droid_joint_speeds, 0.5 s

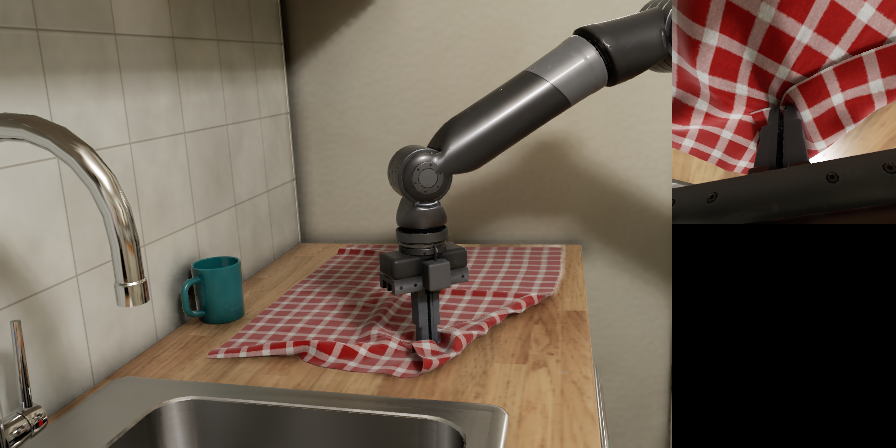R joints -26 39 1 80 -1 61 78, 643 300 15, 0 0 -100, -78 -63 0, 3. Camera 463 1170 369, 32 -92 -21, -95 -31 -7

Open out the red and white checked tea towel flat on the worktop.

[0.00, 0.00, 0.00, 0.00, 0.00, 0.00, 0.00, 0.96]
